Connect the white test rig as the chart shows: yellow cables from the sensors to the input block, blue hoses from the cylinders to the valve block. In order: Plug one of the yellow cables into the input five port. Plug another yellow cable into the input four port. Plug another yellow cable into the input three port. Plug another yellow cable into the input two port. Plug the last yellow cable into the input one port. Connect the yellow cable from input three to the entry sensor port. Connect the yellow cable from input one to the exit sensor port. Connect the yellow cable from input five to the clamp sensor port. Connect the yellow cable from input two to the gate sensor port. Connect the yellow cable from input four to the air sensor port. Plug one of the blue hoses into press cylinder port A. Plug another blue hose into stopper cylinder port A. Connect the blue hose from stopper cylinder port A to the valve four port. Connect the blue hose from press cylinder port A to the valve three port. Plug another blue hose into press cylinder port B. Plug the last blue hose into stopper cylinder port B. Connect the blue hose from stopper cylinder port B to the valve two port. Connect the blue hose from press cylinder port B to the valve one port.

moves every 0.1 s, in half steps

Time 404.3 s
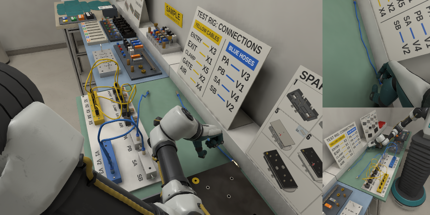C539 R541650373529593478563498577009t518530607i518564608m506544574r490540566l479539559e511600284

R513496479502538507500
R509496484500526506500
R506496490500518503500
R501496496
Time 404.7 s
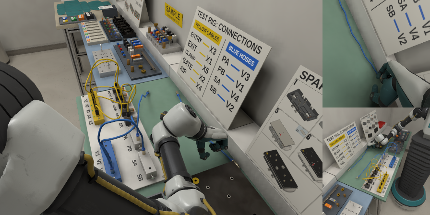C539 R543650370522594474576500565009t518530607i518564608m506544574r490540566l479539559e512599285

R498498499500504500500
hold
hold
hold
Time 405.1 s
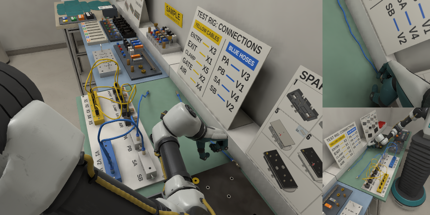C539 R543650370522594474576500565009t518530607i518564608m506544574r490540566l479539559e512599285

hold
hold
R499474502
R497450503
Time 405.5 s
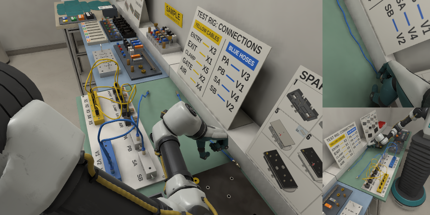C539 R543647370522594474576500565009t518530607i518564608m506544574r490540566l479539559e513598285

R497438503
R497448500
R497462500
R497472500
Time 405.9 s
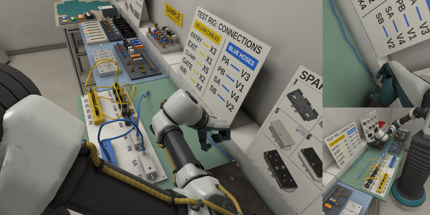C539 R543638370522594474576500565009t518530607i518564608m506544574r490540566l479539559e520590286

R497484500
hold
hold
hold
R499502513497484497500
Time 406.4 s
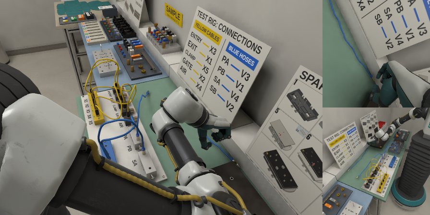C539 R543637370522594474576500565009t518530607i518564608m506544574r490540566l479539559e522588286

R502506523497468495500
R502512531494452492500
R501514535494444489500
R501516538493438486500
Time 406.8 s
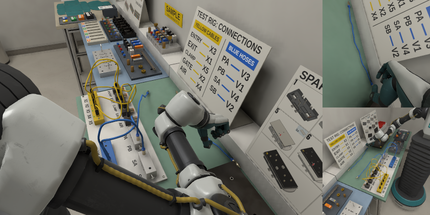C539 R544640375533592478555500583009t518530607i518564608m506544574r490540566l479539559e521589285

R503516540493436486500
R503518540492434485500
R503516540493434483500
R503516540496434483500
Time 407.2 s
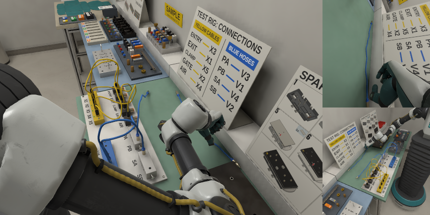C539 R546643384549587491515501599009t518530607i518564608m506544574r490540566l479539559e521590284

R504518538497436482500
R504518538500436482500
R504518538503438481500
R505516534506444481500
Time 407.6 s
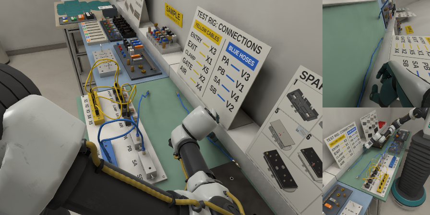C539 R547647392558580514473503596009t518530607i518564608m506544574r490540566l479539559e521590284

R505514528509454484500
R503510521510464485500
R503506518511472488500
R501504511508482491500
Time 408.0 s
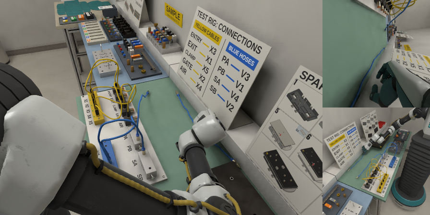C539 R548649397560572535449502586009t518530607i518564608m506544574r490540566l479539559e519591285

R501502508507488495500
hold
R499498502501498498500
hold
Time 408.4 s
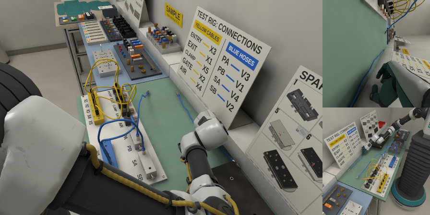C539 R549650399560569540444500583009t518530607i518564608m506544574r490540566l479539559e519592286

hold
hold
hold
R496496499
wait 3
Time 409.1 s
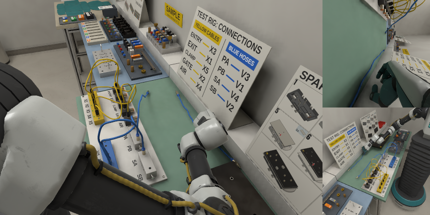C539 R548650399560569540444501583009t518530607i518564608m506544574r490540566l479539559e519592285

R504510501
R513526503502500501500
R513534503
R509530502
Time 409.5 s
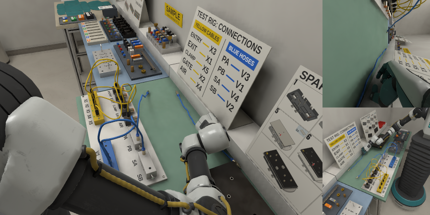C539 R551655399559570540444499583009t518530607i518564608m506544574r490540566l479539559e517595287

R502522501
R500516500
R496508499
R494504498
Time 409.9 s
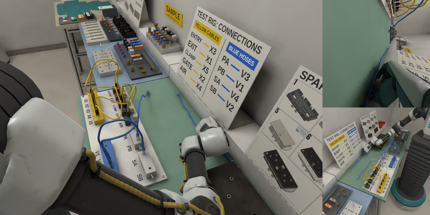C539 R551658399560570540444500583009t518530607i518564608m506544574r490540566l479539559e514597289

R487500497
R481500494
R472498489
R465498485
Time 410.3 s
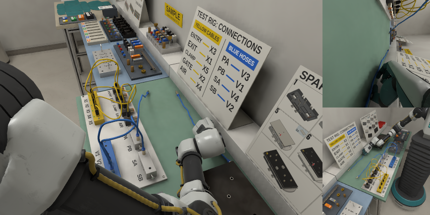C539 R548659398560570540444500583009t517530606i518564608m506544574r490540566l479539559e513598287

R458496482
R453496480
R452496482
R451498481
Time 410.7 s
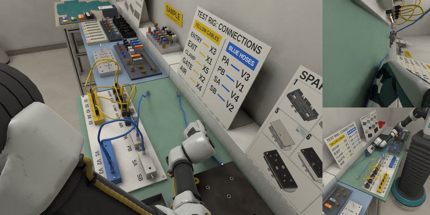C539 R539659395560570540444500583009t518530606i518564608m506544574r490540566l479539559e511599282

R451498481
R452498482
R457498486
R462498486
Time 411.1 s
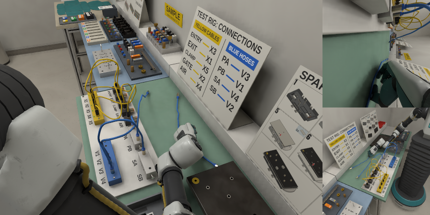C539 R530659391560570540444500583009t518530606i518564608m506544574r490540566l479539559e508601277

R472498489
R484496494
R496488502
R502480504
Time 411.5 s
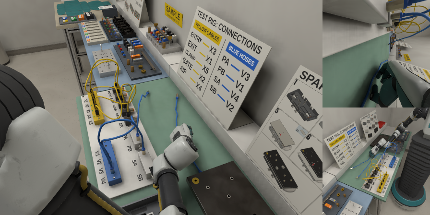C539 R528658390560570540444500583009t518530606i518564608m506544574r490540566l479539559e507602276

R505468504
R503462503
R502464501
R499472502
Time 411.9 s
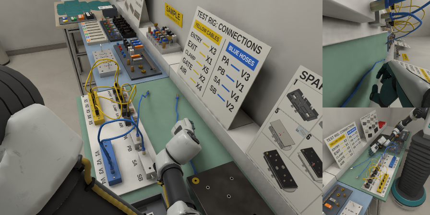C539 R529652390559570540444500583009t518530606i518564608m506544574r490540566l479539559e512597275

hold
hold
hold
hold
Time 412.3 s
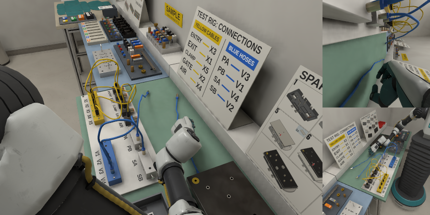C539 R529650390559570540444500583009t518530606i518564608m506544574r490540566l479539559e513596275

hold
hold
R502498501
hold
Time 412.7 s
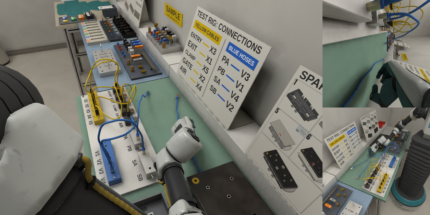C539 R529651390560570540444500583009t518530606i518564608m506544574r490540566l479539559e513596275

R499496502
hold
hold
hold
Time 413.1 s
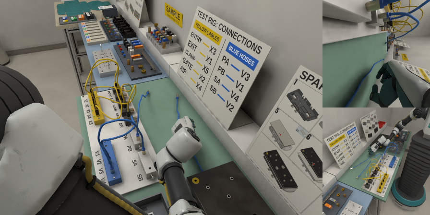C539 R529650391560570540444500583009t518530606i518564608m506544574r490540566l479539559e513596275

hold
hold
hold
hold
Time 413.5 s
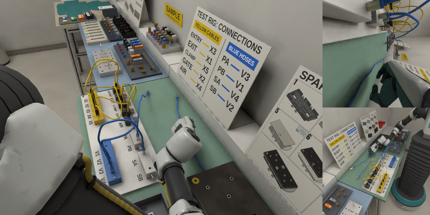C539 R529650391560570540444500583009t518530606i518564608m506544574r490540566l479539559e513596275

hold
hold
hold
hold
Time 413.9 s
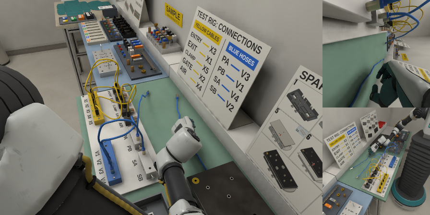C539 R529650391560570540444500583009t518530606i518564608m506544574r490540566l479539559e513596275

hold
hold
hold
hold
